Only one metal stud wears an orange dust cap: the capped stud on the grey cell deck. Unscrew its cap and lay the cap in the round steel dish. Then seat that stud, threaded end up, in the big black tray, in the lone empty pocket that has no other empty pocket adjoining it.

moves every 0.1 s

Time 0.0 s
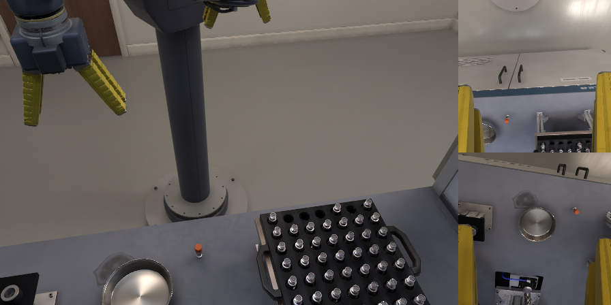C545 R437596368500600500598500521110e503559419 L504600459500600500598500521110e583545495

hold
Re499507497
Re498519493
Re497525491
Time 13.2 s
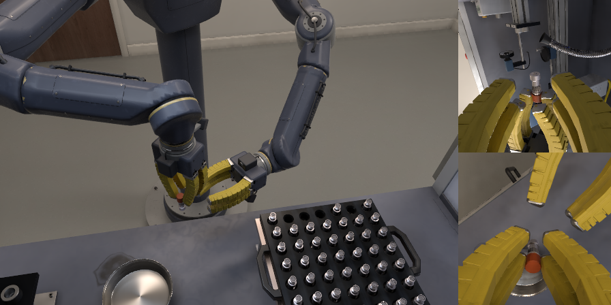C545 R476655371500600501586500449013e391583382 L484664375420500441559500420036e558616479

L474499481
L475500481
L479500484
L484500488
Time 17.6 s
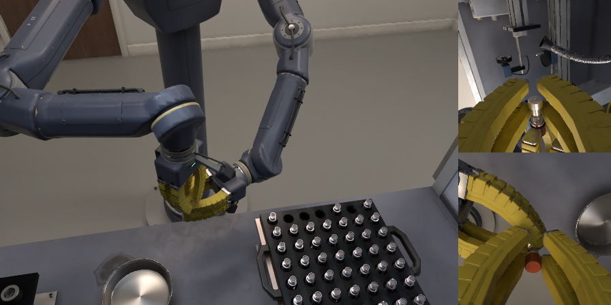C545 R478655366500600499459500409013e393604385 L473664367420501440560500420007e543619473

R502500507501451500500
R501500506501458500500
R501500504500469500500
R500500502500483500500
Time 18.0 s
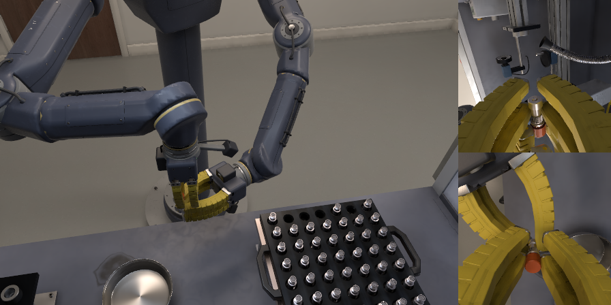C545 R478655368500600500509500400013e394607385 L473664367420501440560500420007e543619473

hold
hold
hold
R500500500500500500517
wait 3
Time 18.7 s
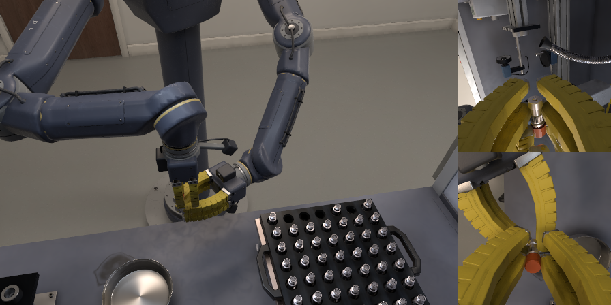C545 R478655368500600500515500401013e394608385 L473664367420501440560500420007e543619473

hold
hold
hold
hold
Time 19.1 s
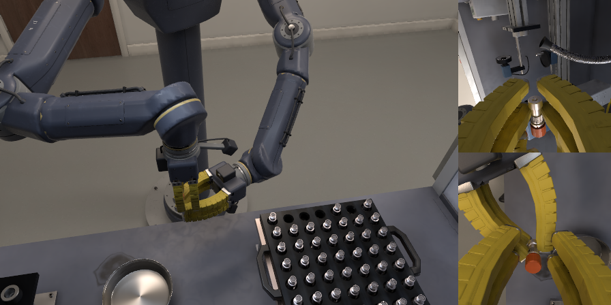C545 R478655369500600500515500401031e394608385 L473664367420501440560500420007e543619473

R500500500500507500500
R500500498500518500500
R500500496500531500500
R499500494500543500500
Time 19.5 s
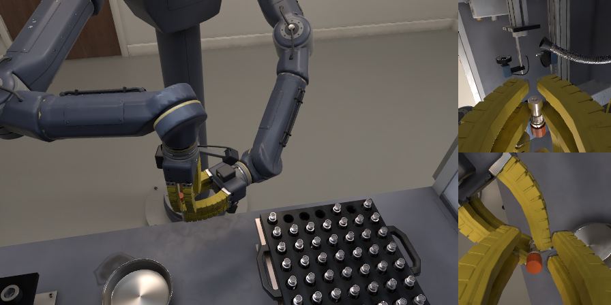C545 R478655367500600500482500402031e394606385 L473664367420501440560500420007e543619473

R497500493500550500500
R496500494500553500500
R496500495500554500500
R495500496500554500500
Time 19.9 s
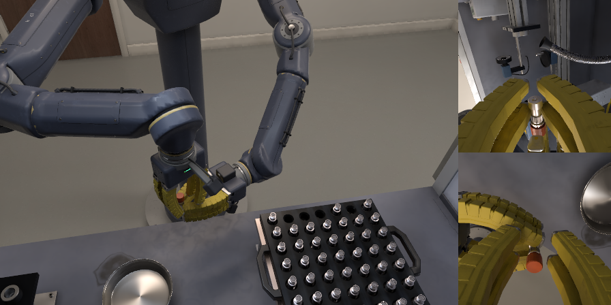C545 R477655365500600500424500435031e393601384 L473664367420501440560500420007e543619473

R493500497500554500500
R493500498500554500500
R493500499500554500500
R493500501500553500500
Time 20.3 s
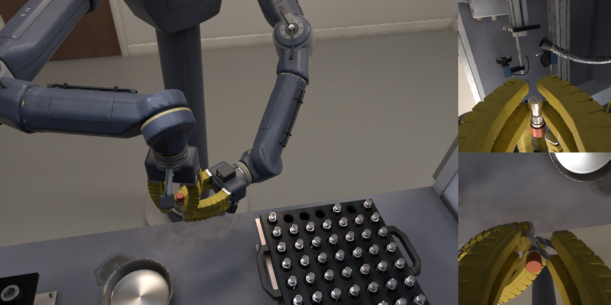C545 R473655364500600500402500518031e390597384 L473664367420501440560500420007e543619473

R493500502500553500500
R494500503500554500500
R495500505500554500500
R496500506500554500500
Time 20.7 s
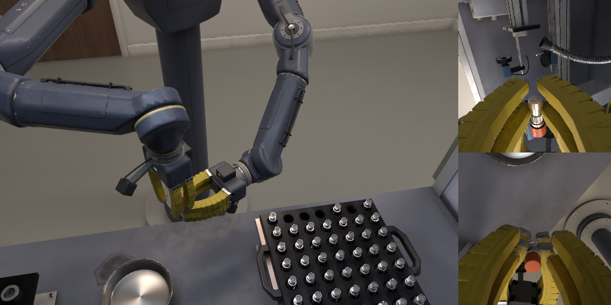C545 R471655366500600500436500577031e387593384 L473664367420501440560500420007e543619473

R497500506500554500500
R498500507501554500500
R500500507501554500500
R501501507500554500500
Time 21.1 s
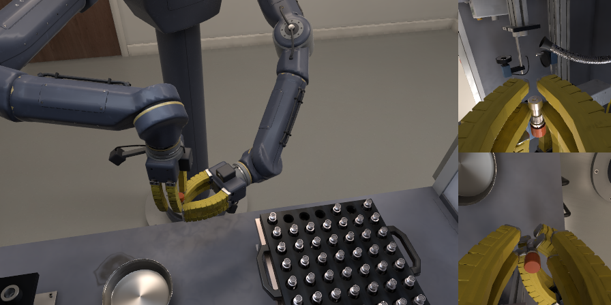C545 R470656369500600500520500598031e386590384 L473664367420501440560500420007e543619473

R503501507500554500500
R503500506501554500500
R505499505501554500500
R505500504500553500500
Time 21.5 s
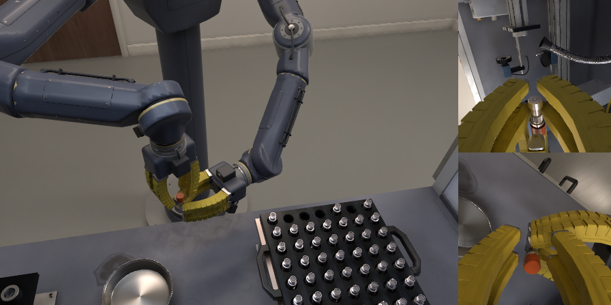C545 R472656371500600500578500563031e387587384 L473664367420501440560500420007e543619473

R506500503500547500500
R505500502500538500500
R503500501500525500500
R501500501500511500500
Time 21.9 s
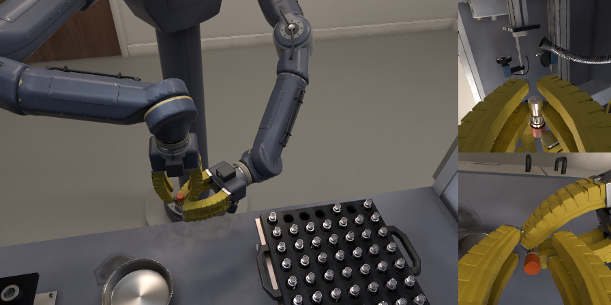C545 R474656372500600500599500510031e389585383 L473664367420501440560500420007e543619473

R500500500
hold
R500500500500500500500
hold
hold
R500500500500500500469
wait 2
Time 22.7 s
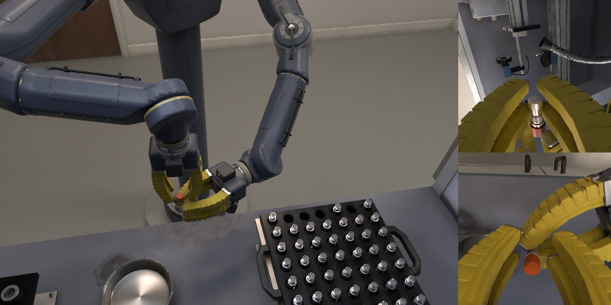C545 R474656372500600500600500509029e389585383 L473664367420501440560500420007e543619473

hold
hold
hold
R499500500500494500500
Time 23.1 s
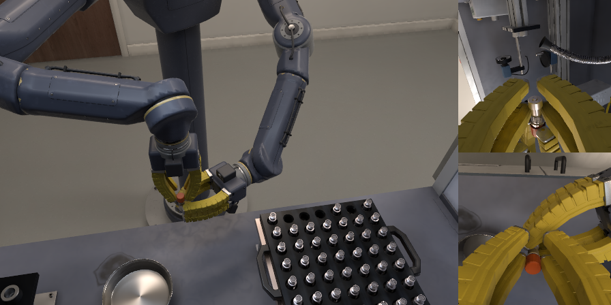C545 R474655372500600500600500509013e389585383 L473664367420501440560500420007e543619473

R498500499500482500500
R496500498500468500500
R495499497500457500500
R494499496500450500500
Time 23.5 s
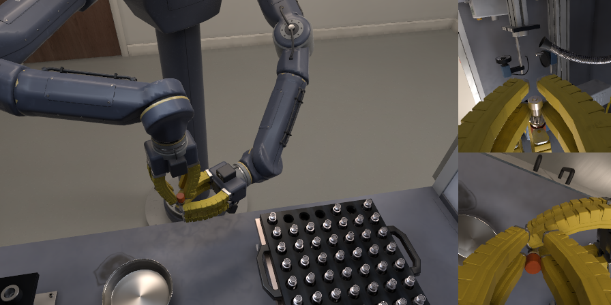C545 R472655371500600500587500549013e387586383 L473664367420501440560500420007e543619473

R495499495500447500500
R497499494500446500500
R498499494500445500500
R499500493499446500500
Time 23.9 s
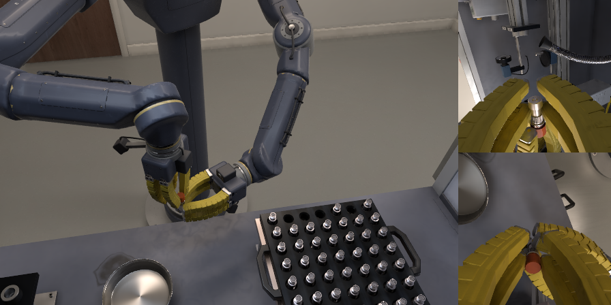C545 R470655369500600501526499596013e386589384 L473664367420501440560500420007e543619473

R501500493499446500500
R502499493499445500500
R504499494500445499500
R505499495500446499500
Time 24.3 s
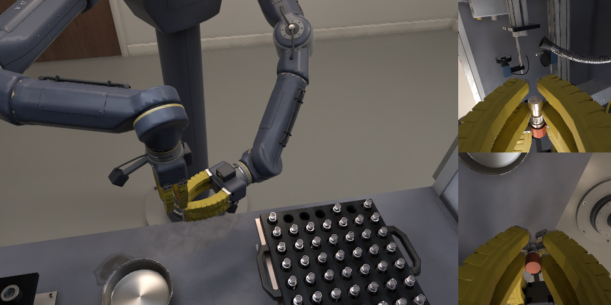C545 R470655366500600500449500586013e386592384 L473664367420501440560500420007e543619473

R506499496500446500500
R507499497500446500500
R507499498500446499500
R508499500500446499500
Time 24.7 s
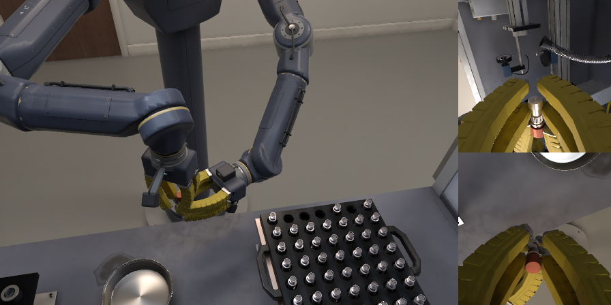C545 R473655364500600500403500525013e389596384 L473664367420501440560500420007e543619473

R508499501500445500500
R508499502500445500500
R507499504500446499500
R506499505501446499500
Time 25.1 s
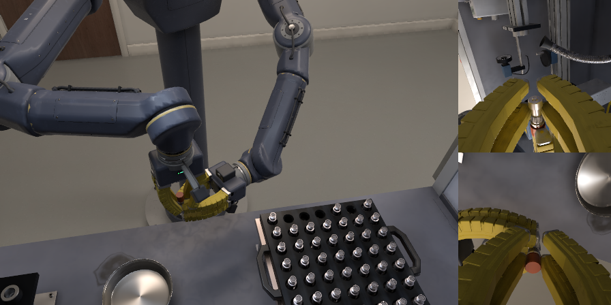C545 R476655365500600499415500448013e392600384 L473664367420501440560500420007e543619473

R506499506501446500500
R505499506500446500500e505514502
R503499507500447500500
R501499507500453500500
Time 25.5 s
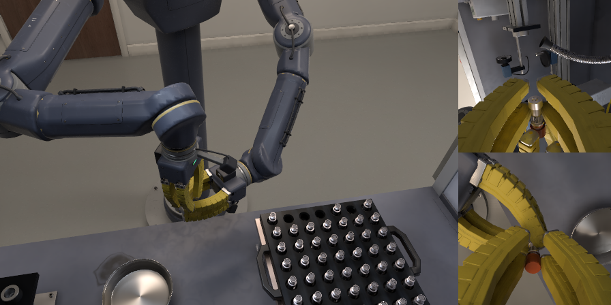C545 R478654367500600500477500403013e394606385 L473664367420501440560500420007e543619473

R500499505500461500500
R500498504500474500500
R500496502
R500497501
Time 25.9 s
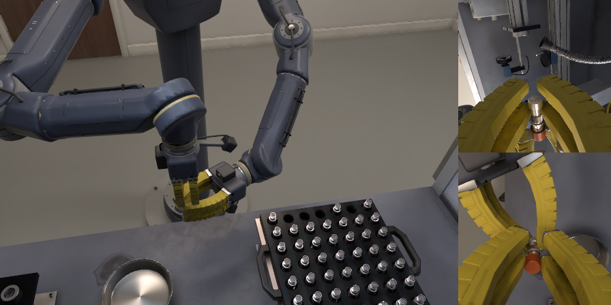C545 R478653369501600500516500401013e394607385 L473664367420501440560500420007e543619473

R500498500
hold
hold
hold
R498490497500502500500
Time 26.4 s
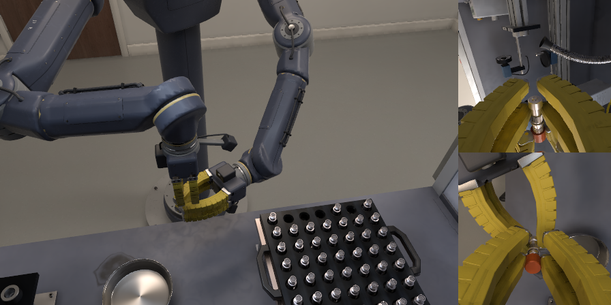C545 R478653369500600500516500401013e394607385 L473664367420501440560500420007e543619473

R495481493499507500500
R487484482498521499500
R480494472496534498500
R475501466495540497500
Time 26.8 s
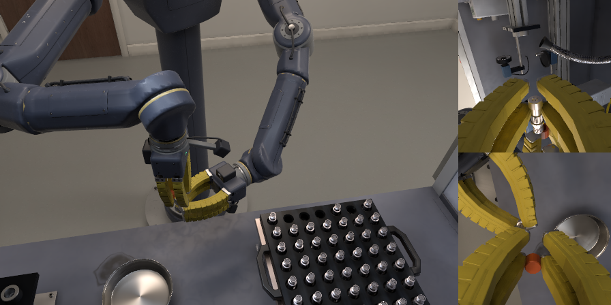C545 R473647362501600497487497401013e390602385 L473664367420501440560500420007e543619473

R475503465495541496500
R475510465495541496500
R476518467495539495500
R479528471495534495500
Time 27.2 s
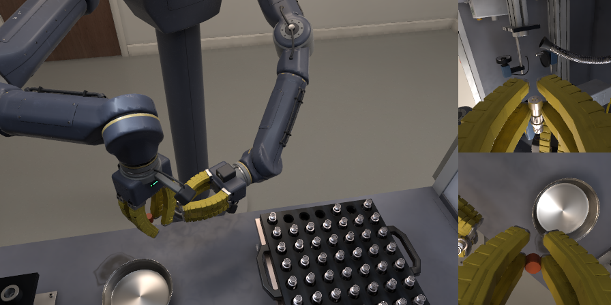C545 R463652347503599489434494425013e382601387 L473664367420501440560500420007e543619473

R482537475496529495500
R485544479497525496500
R486546481497522496500
R488546483497520496500
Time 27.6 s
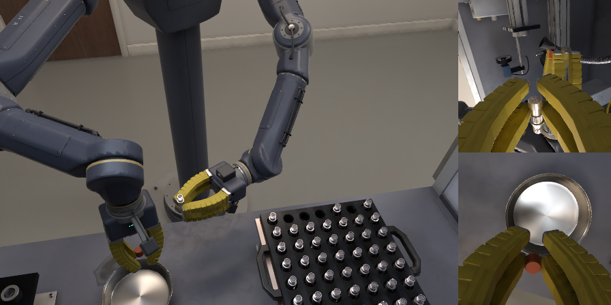C545 R456669337503599484410496457013e379607390 L473664367420501440560500420007e543619473

R489544485497519496500
R491536488497515497500
R494526492498510497500
R498513496499505498500
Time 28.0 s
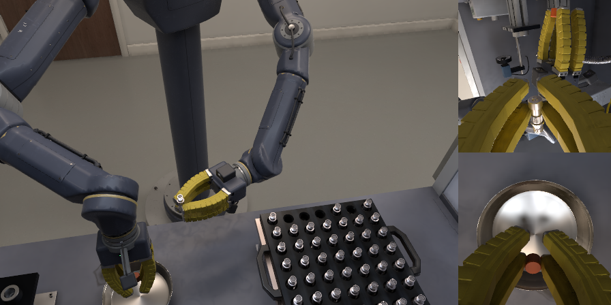C545 R452684332504598480402500478013e379613392 L473664367420501440560500420007e543619473

R499504499
hold
hold
R501508500
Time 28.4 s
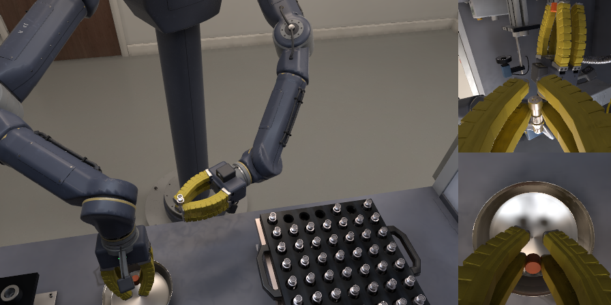C545 R451685332505598480402500480013e379613392 L473664367420501440560500420007e543619473

R501515500
R501520500
R500520500
R500518501499500500500
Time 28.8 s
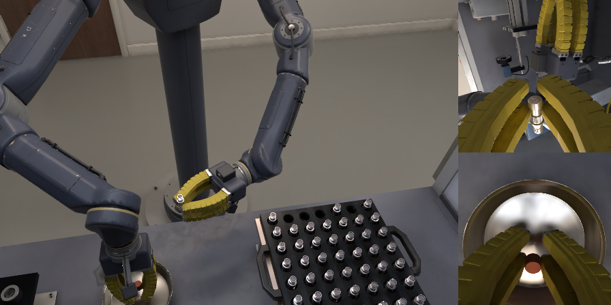C545 R451691332504598480402500480013e380617393 L473664367420501440560500420007e543619473

R500513501
R500507500
hold
hold
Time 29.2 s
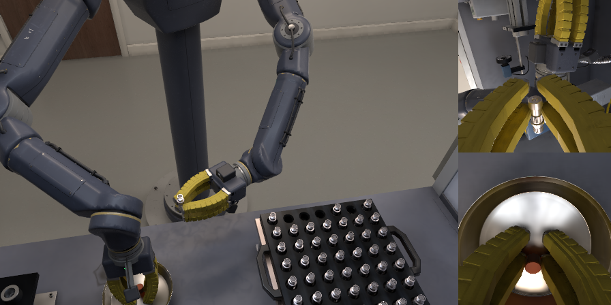C545 R452695332504598480402500480013e381618393 L473664367420501440560500420007e543619473

R500501500500500500522
R500500500
R500499500
R500497500
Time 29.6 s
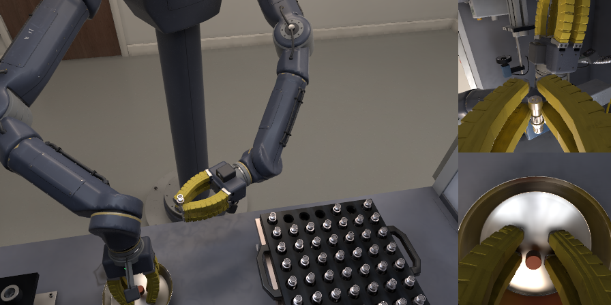C545 R452695332504598480402500480031e381618393 L473664367420501440560500420007e543619473

R500487500
R500476500
R502463502498498499500
R504456504497495497500
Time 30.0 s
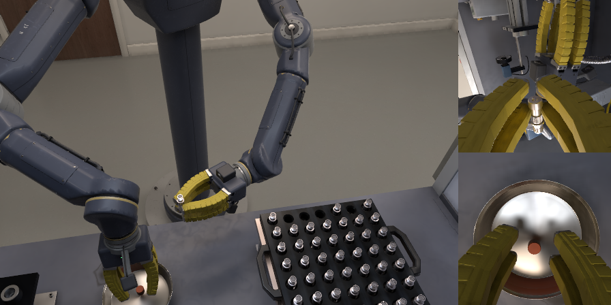C545 R452684332506597478403501478036e378614393 L473664367420501440560500420007e543619473

R505451505495493496500
R505451507495492496500
R506451508494492496500
R507451507494493496500
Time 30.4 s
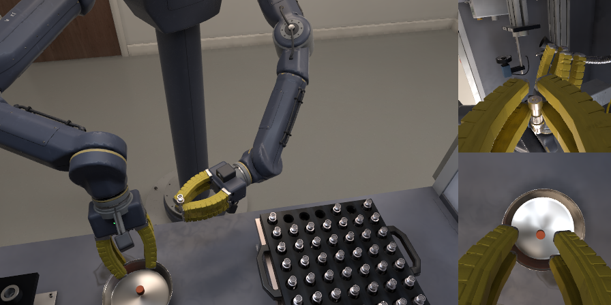C545 R454663335514594470406504467036e371605393 L473664367420501440560500420007e543619473

R509454510494492496500
R512457515493491495500
R516466522491490495500
R521475528490490495500
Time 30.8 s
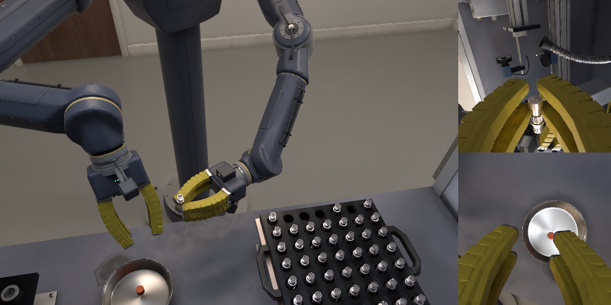C545 R460646343525589462411505454036e365599395 L473664367420501440560500420007e543619473

R526486533490490495500
R527494536491491495500
R527501537491491496500
R526503535491492496500
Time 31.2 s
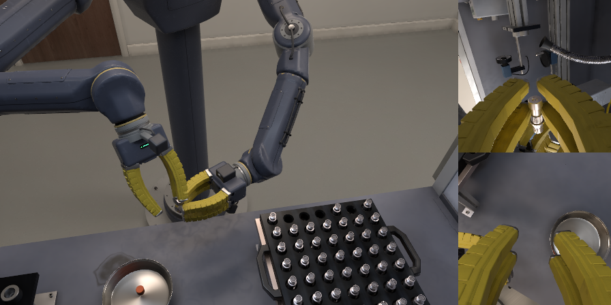C545 R470643356535582454418503443036e364600395 L473664367420501440560500420007e543619473

R521503528493494497500
R515501519495495498500
R507501510
hold
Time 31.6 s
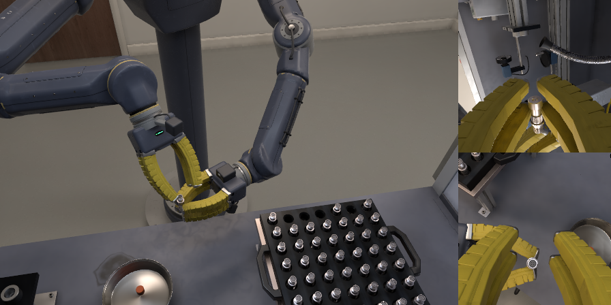C545 R477644365540577450422501438036e367604395 L473664367420501440560500420007e543619473

hold
hold
R500510500
R500519500
R500522500
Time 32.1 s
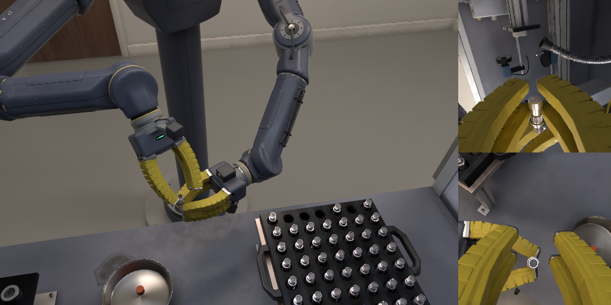C545 R477648365541577451422501437036e366605396 L473664367420501440560500420007e543619473

R500519500
R500512500
hold
hold
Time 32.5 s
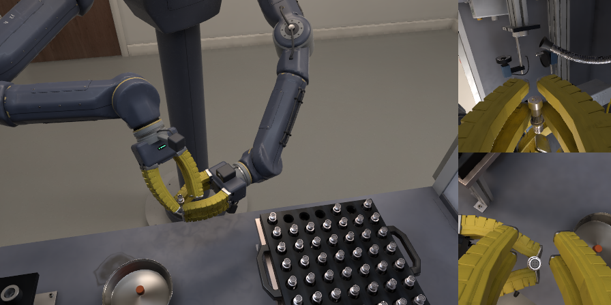C545 R477654365541577451422501437036e366608396 L473664367420501440560500420007e543619473

hold
R499500499499500500471
hold
R500500500
hold
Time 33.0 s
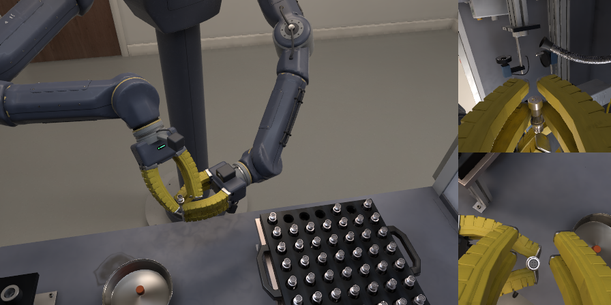C545 R476654365541577450422501437036e366608396 L473664367420501440560500420007e543619473

hold
hold
hold
hold
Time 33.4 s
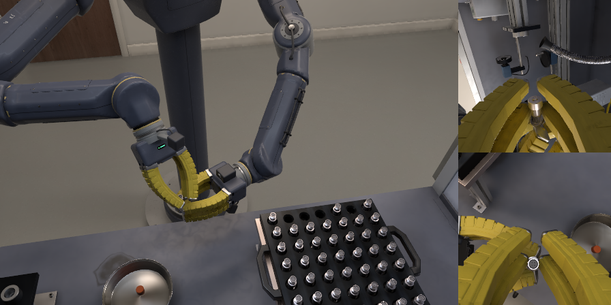C545 R476653365541576450422501437010e366607396 L473664367420501440560500420007e543619473

hold
hold
L499499499500500500515
L499499499500500500505
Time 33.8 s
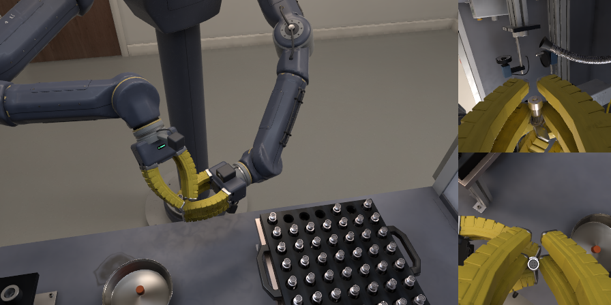C545 R476653365541577450422500437009e366607396 L473664367420501440560500420007e543619473

hold
hold
hold
hold
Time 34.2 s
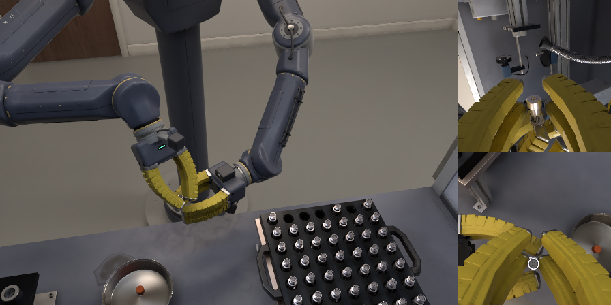C545 R477654365541577450422501437009e366608396 L473664367420501440560500420019e543619473

hold
hold
hold
L507500505500500500521
L514500511
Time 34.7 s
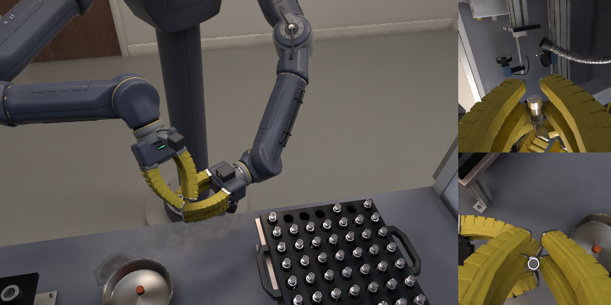C545 R476654365541577450422501437009e366608396 L474664368420501440560500420014e544619473

L523500517
R499499499 L525500522501500501500
R493495495 L523500529504500504500
R490490491 L516500534507501506500
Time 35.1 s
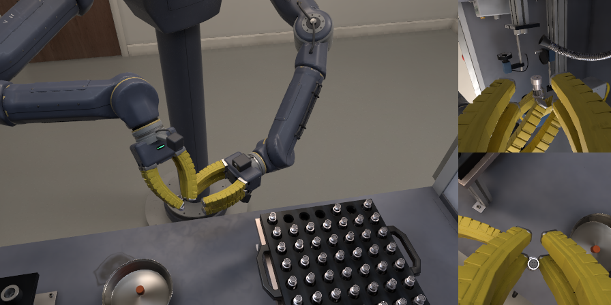C545 R476653365541577450422501437009e365606397 L482664375420501439561502420036e559617480

R500485490500499500500 L509500537510501508500
R516482491500498500500 L505500538512501509500
R534483497501497500500 L504500539512501509500
R545486502500496500500 L503499539512501509500
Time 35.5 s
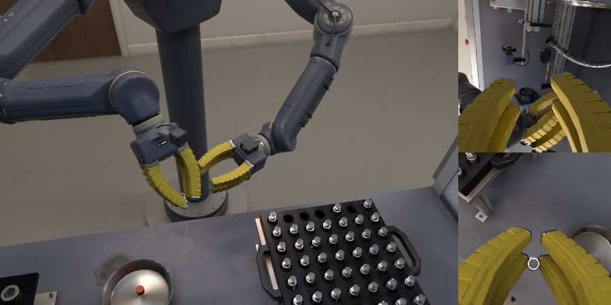C545 R481646361542577452424501435009e370606394 L486664393420501440559523423036e573617489

R551487505500496500500 L503500538512501510500
R551488505500497500500 L503500537512500510500
R551488505500496500500 L502500532510500508500
R551490505499496501500 L501500525508501506500
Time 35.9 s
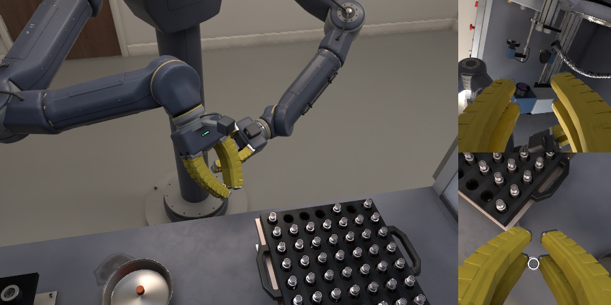C545 R503641363545577455428501431009e391612388 L488664408421501439555544429036e583619500

R551491503499496501500 L500500514
R552492503500496500500 L500500505502501501500
R552495502500496499500e551508498
R552497502499496499500e550508501
